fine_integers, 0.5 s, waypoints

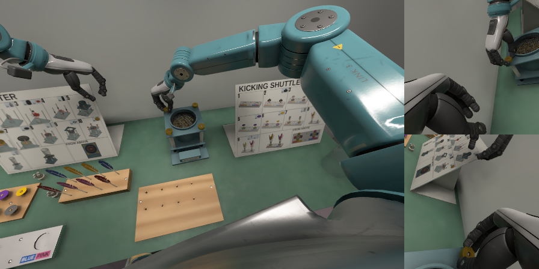R 598 -19 159, 0 -1 -100, 74 68 0, 17, tips 15 30 124, 21 60 125, 5 63 125. L 634 189 253, 0 0 -100, -59 80 0, 19, tips 15 -30 125, 21 -64 126, 4 -64 125. Base. Head -19 53. Camera 153 -24 535, 57 -20 -80, -33 -95 0
59847,-1902,15859,12603,28708,-68,1703,1549,2955,12403,2092,6030,12488,458,6285,12494,63378,18947,25308,-9817,29831,-7,1937,1499,-2980,12452,2117,-6428,12579,370,-6407,12512,0,0,0,-3312,9214

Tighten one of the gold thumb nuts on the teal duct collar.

59935,-1818,15857,20333,23917,51,205,1620,4428,11974,2024,5057,12143,479,5769,12305,63408,18924,25273,-9813,29837,-27,1950,1496,-2991,12452,2115,-6472,12581,372,-6414,12509,-24,-16,-3,-3288,9211
